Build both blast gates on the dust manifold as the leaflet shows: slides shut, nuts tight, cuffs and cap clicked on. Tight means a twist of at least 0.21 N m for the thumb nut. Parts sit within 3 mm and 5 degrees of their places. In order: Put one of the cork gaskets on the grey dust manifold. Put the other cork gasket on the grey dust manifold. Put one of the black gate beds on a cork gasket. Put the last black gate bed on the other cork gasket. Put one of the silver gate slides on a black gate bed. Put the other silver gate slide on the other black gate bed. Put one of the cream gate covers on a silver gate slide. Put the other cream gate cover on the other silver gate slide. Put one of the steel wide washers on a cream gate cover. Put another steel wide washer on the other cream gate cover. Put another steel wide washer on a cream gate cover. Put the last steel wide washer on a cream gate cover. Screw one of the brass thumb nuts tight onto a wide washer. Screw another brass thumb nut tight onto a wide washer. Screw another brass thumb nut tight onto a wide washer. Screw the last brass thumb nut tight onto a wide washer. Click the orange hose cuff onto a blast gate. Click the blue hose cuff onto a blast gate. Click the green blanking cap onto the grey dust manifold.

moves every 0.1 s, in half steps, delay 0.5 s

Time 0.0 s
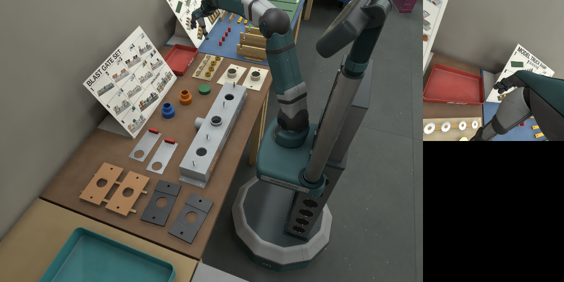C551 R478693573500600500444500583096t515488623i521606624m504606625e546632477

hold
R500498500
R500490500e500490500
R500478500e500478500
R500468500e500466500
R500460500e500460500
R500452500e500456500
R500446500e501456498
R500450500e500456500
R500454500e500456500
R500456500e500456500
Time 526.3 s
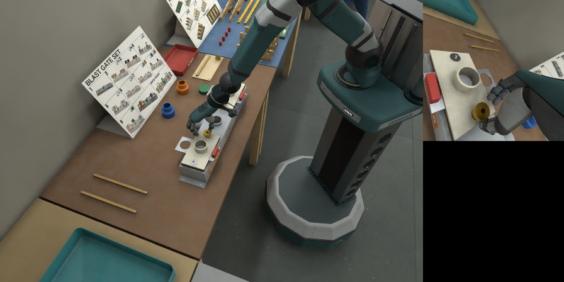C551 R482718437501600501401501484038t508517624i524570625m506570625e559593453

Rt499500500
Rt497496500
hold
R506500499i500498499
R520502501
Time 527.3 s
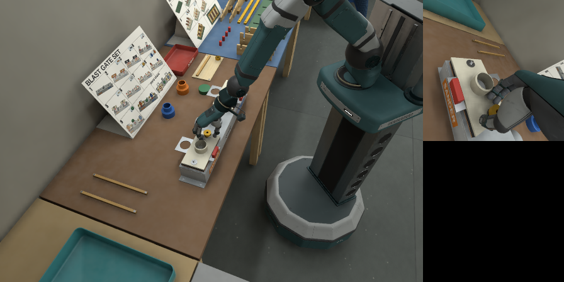C551 R488717432500600500402500480032t516524624i523570625m506571625e562591451

R485504534i497494500m499486497
R467504514i497489499m500492498
R456502497i498490499m500501500
R456500490i500497499m500504501
R481498479500496500500i500501500m500505501
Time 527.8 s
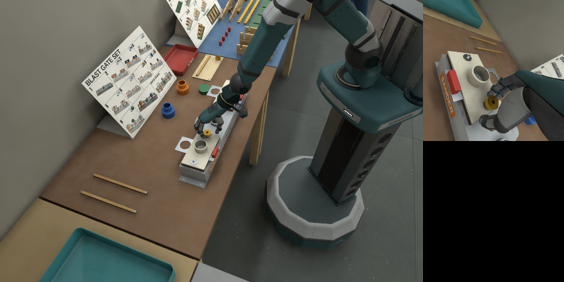C551 R489717439499600500401499485038t515523624i526579626m506573626e563589454

R503498469500494500500m500503501
R506498458500492500500
R502498457500492500500t509507500i500501500
R515498473t511513500
R535500493499498502500t508515499
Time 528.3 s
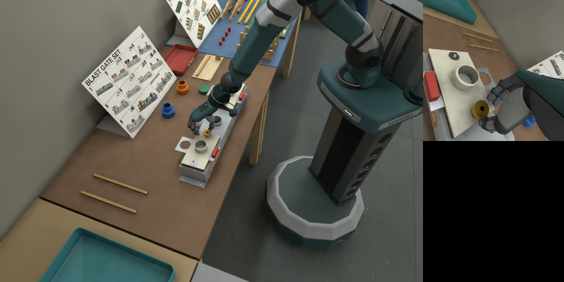C551 R481718440500600500401500486035t513519624i523568625m506569625e559593454

R547500506t503509499
R546500510t498500500i501499500
R523500519500502500500t497496500
R503502534501506498500m500493499
R498502546500510497500m499489498
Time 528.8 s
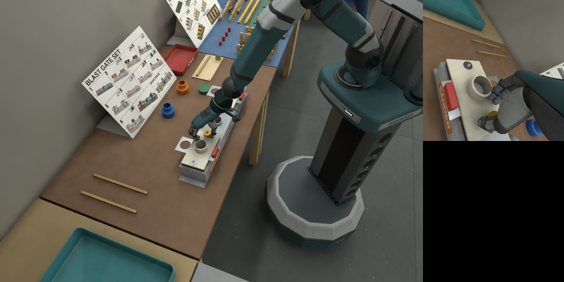C551 R486718432500600500402500480032t518525624i523572625m506571625e561591451

R497502547500510497500t499499500m499486497
R484504531i498493500m499486497
R468504510i497488499
R456502497i498489499m500502501
R455500491i499497499m500505501
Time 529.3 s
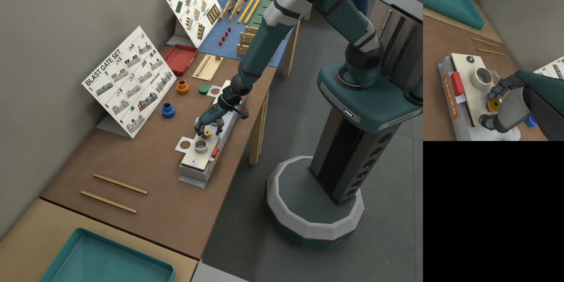C551 R490717437499600500401499483039t516523624i526577626m507579627e563589453

R480498481500496500500i500501500
R504498470499494502500t501503500i501503500
R508500460499492502500t505506500
R502498457499492502500t509508500
R515498473t511512500
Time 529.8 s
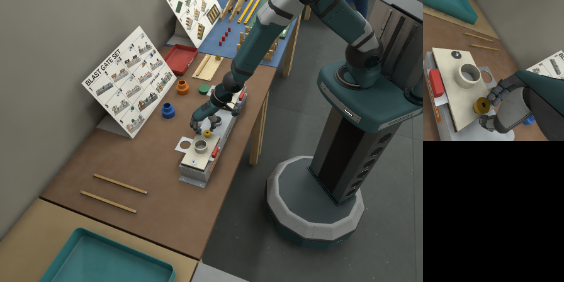C551 R482718440501600501401501486033t514520624i523568625m506569625e559593454

R535500493t507515499
R547500506500498500500t502508499
R546500507t498500500i500498500
R523500516500502500500t497496500
R506502534498508499500
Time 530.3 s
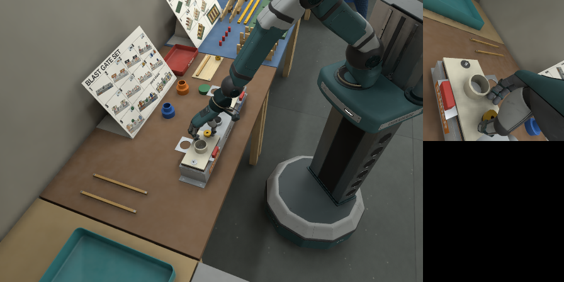C551 R484718432500600501402500480036t516520625i524571625m506571625e560592451

R498502546500510497500m499490498
R497504547500510497500m499486497
R483504533m499486496
R467502512i497489499m500491497
R454500498i498489499m500501501
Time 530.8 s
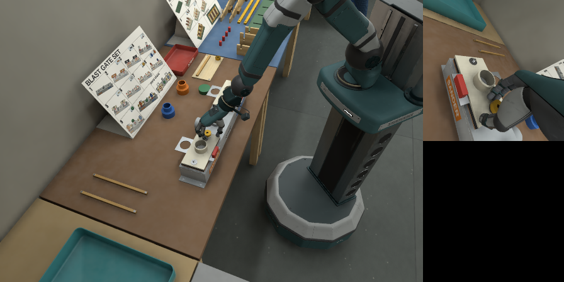C551 R490717435499600500402499482037t516524624i524571625m507581627e563589452

R458500491i499497500m500504502
R481500482500496500500i500501500m500505502
R503498469500492503500
R506500458500492503500t504506500i501502500
R502500457500492500500t509508500
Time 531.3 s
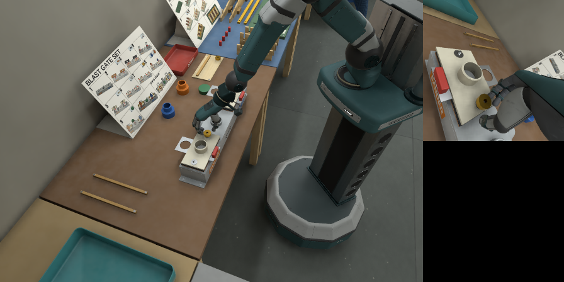C551 R484718440500600500401501486029t515523624i523569625m506566624e560592454

R515500473t511513500
R532500493t507515499
R531498503
Rt498500500
Rt497496500i500498500
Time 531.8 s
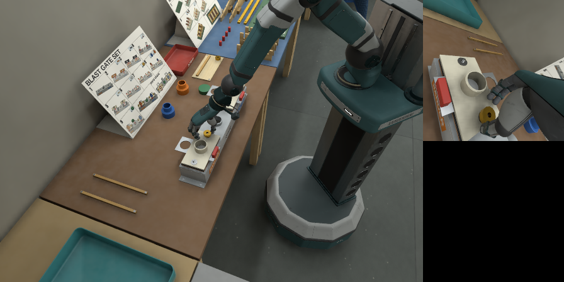C551 R483718434500600501402500481043t509513625i524570625m506571625e559593452

hold
R504500498i500498500
R518500500
R532502506i501498500
R522502518500502500500
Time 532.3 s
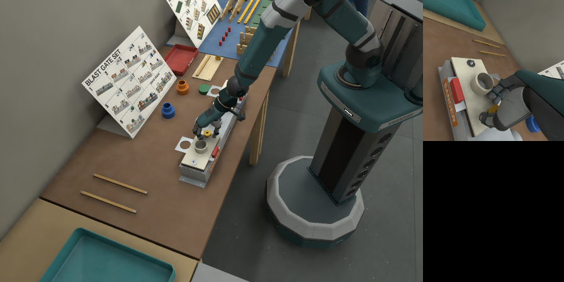C551 R487718432500600500402500480031t517525624i523572625m506571625e562591451

R506502534500506500500m500494499
R498502546501510498500i500501500m499489498
R496504549500510497500m498486497
R483504536m498485496
R467502514i497489499m499490497
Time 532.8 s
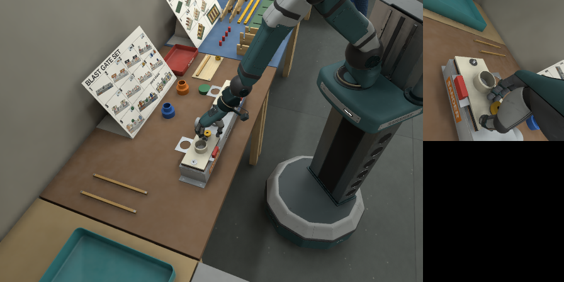C551 R491717433500600500402500480036t516523624i524570626m507579627e563589451

R456500497i497490498m500501500
R456500490i499496499m501505501
R481500479500496500500i500501500
R503498469500494503500t501503500m500503501
R506498461500492503500t505506500m500501501
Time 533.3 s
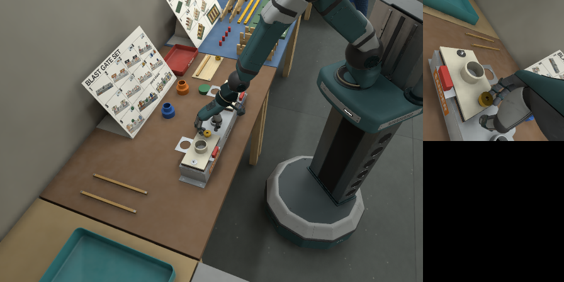C551 R487718441500600500401501486031t516523624i524572626m506565624e561591455

R502500457500492500500t509508500
R515500473t511513500
R535500493499498502500t507515499
R547498506t502508499
R546500507500500500500t498499500i501499500
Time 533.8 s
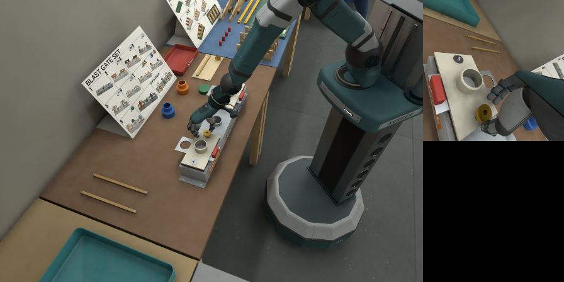C551 R483718435500600501402501482041t508514624i523570625m506571625e559593452

R523500516500504500500t497496500
R505502535501508498500
R498502546500510497500m499490498
R497504547500510497500m498486497
R483504533i498494499m499486496
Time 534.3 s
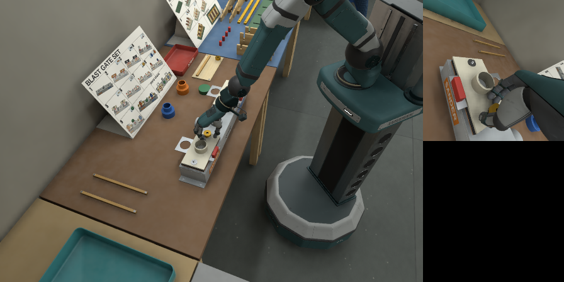C551 R490717433499600500402499480032t518527624i524571625m507576627e563590451

R467502512i497489499m499491497
R456502497i498489498m500501500
R456500490500498500500i499497500m500504502
R481500482500496500500i500501500m501505502
R504498470500494503500
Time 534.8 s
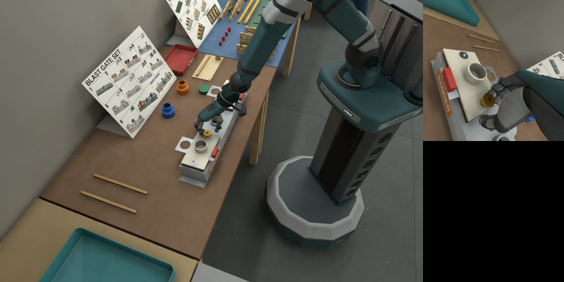C551 R488718440500600500401500486035t516523624i525578626m506568624e562590455

R506498458499492502500t505506500m500501500
R502498457500492500500t508508500i500501500
R513500475t510513500
R535500493499498502500t506515499
R549498504
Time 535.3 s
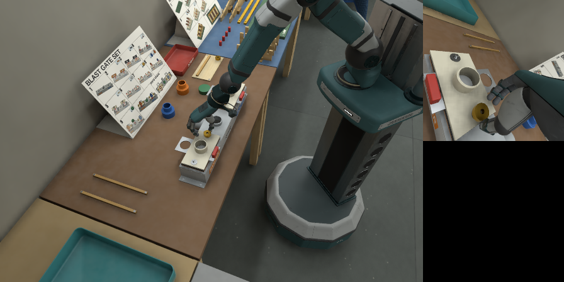C551 R482718438501600500401501484037t510518624i523569625m506570625e559593454

R546500507t498499500i501499500
R523502519501502498500t497496500
R503504534501506498500m500494499
R498502546500510497500m499490498
R497502547500510497500t499499500m498487497
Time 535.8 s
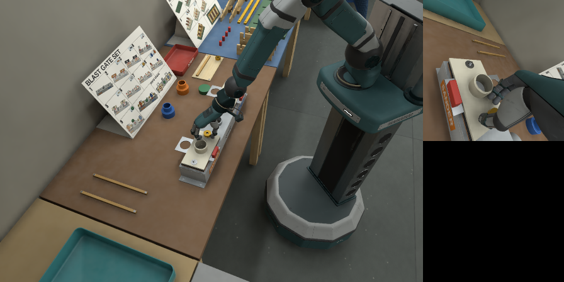C551 R489718432500600500402500480029t518528624i523572625m506571625e562590451

R485504534i498494500m499486497
R467502512i497489499m500490498
R454502498i497489499m500500501
R456500490i499496499m500504501
R481500482500498500500i500501500m500505501
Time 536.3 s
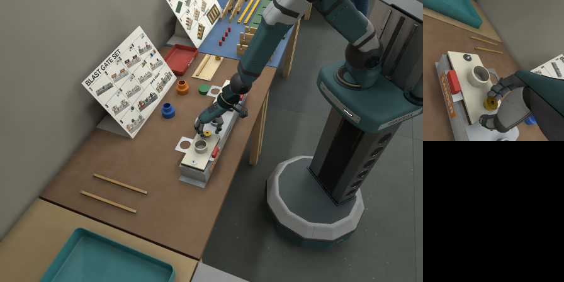C551 R489717439500600500401500485038t516524624i527580626m506574626e563589454

R504498470500494503500
R505500460500492503500t504507499
R502500457499492502500t509503500i501506500m500505500
R516498472t513507500
R532498490500498500500t511510500i500504500
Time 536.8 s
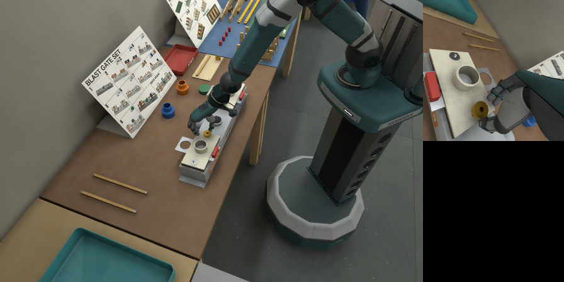C551 R482718439501600500401501485037t511517625i523568625m506569625e559593454

R530498502t503504500
R517500501t498499500i500498500
hold
Rt497498500i501497500
R502502501502498501500t498498500i501498500m500501500
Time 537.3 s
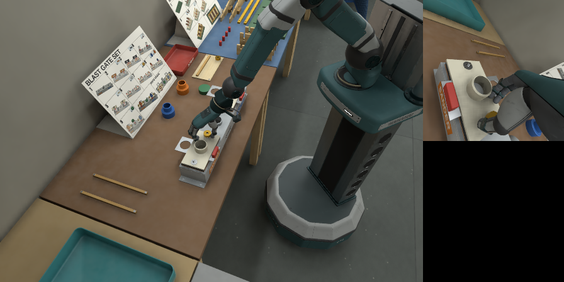C551 R485718431500600500402500480041t517519624i524576625m506574625e560592451

R498504512509488502500t499498500i501499500
R495506522520476504500t499500500m501500500
R497506516534454513500t500506500i500498500m500497500
R502504504541440519500t501513498i499495499m500494499
R505502497530456514500t500504500i500495500m500496500
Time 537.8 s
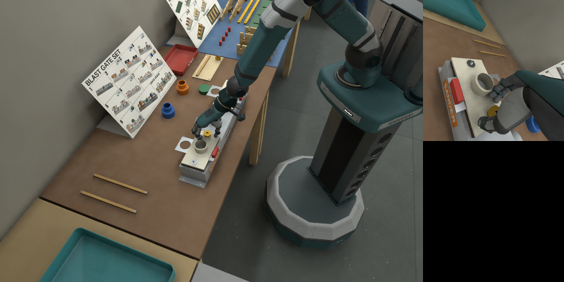C551 R487717432500600501402500480042t515519624i523576625m506575625e562591451

R503502497513482506500t500502500m500496500
R500502500t500496501i501497501m500496501
Ri501496500m500495500
Ri501496500m500495500
Rt500499500i500495500m500495500
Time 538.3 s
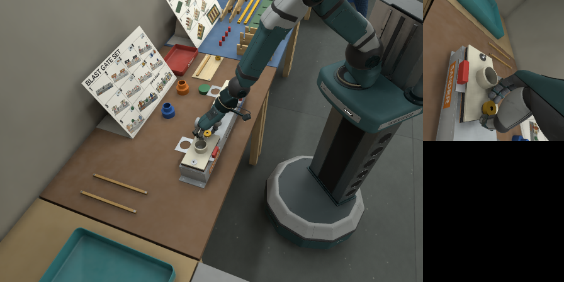C551 R487718436485596524415500447030t516526624i523571625m507571625e561591451

Ri500495500m499500500
Ri500495500m500501500
Ri500494500
Rt500509499i500496499m500495499
Rt502524493i498489496m499488495
Rt503536486i497483493m499482492
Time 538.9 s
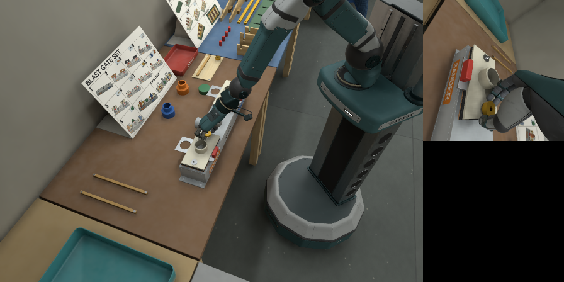C551 R486718436484595525416500445028t515522625i524566626m507565626e561591451

Rt504538484i497481492m499481491
Rt504538484i497479492m499480491
hold
Rt504538483
R502504501
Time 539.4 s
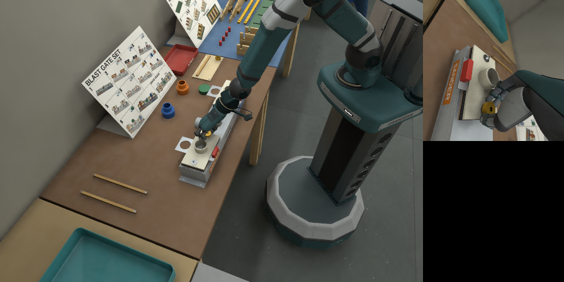C551 R487718436484595525416500445021t515527624i524562625m506564625e561591451

hold
R502504501498502499500
R500504503490514494500
R498502506482528487500
R496502507477536486500
R496502507475538489500
R498502509474538491500
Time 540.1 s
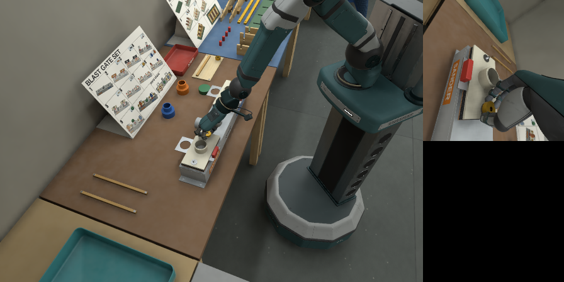C551 R487718436484596525416500445019t515527624i525561625m503562625e561591451

R498502509474540491500
R499502510474540494500
R499502510474540497500
R501502508473540498500t509537483i495480491
R501502508474536499500
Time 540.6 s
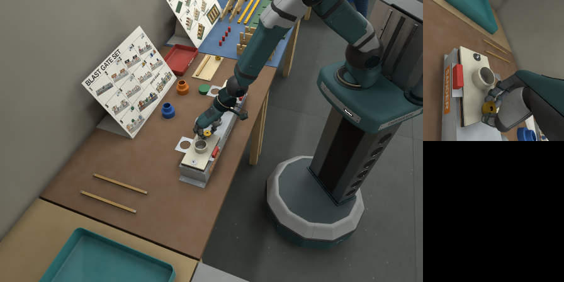C551 R486718436497599510405500469019t512528624i525561625m503563625e561591452

R501502506483524502500
Rt511536484i492479490
hold
hold
R499500502500500500500
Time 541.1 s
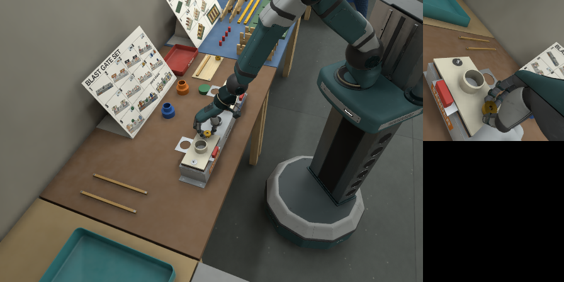C551 R486718436500599486400500503018t511529623i527561625m503563625e561591454

hold
hold
hold
R502502501498502499500t508532487i500478491m502486493
R502502501498504499500t504514496i501491497m501494497
